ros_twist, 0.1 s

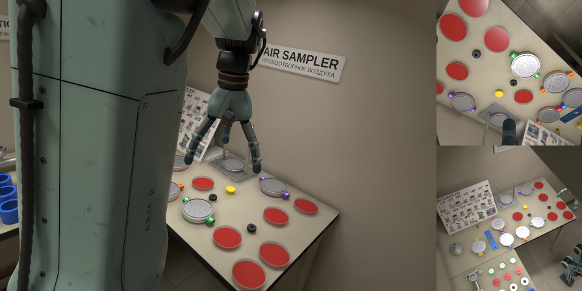R 331 99 320, 0 0 -100, 0 100 0, 142, tips 0 -82 147, 71 41 147, -71 41 147. Base. Camera -115 -157 586, 77 47 -43, 56 -82 10

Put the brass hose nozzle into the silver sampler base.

twist: {linear: {x: 0.000, y: 0.000, z: 0.000}, angular: {x: 0.00, y: 0.00, z: 0.00}}
gripper: {position: 0.142}
thumb: {thumb_x: 0.000, thumb_y: 0.000, thumb_z: 0.000}
index: {index_x: 0.000, index_y: 0.000, index_z: 0.000}
middle: {middle_x: 0.000, middle_y: 0.000, middle_z: 0.000}
cmd_vel: {linear: {x: 0.072, y: 0.121}, angular: {z: 0.00}}
